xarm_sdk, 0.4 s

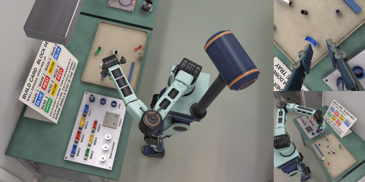R 439 3 115, 10 -27 -96, -85 48 -22, 35. Base. Camera 256 789 1641, 0 -43 -90, -97 -21 10
arm.set_servo_cartesian([438.7, 3.3, 115.0, -167.0, -10.5, -122.0])
arm.set_gripper_position(216)
base.move(0.0, 0.0, 0.0)

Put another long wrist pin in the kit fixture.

arm.set_servo_cartesian([443.7, -51.3, 114.6, -165.9, -19.2, -107.3])
base.move(0.0, -0.1, 0.0)
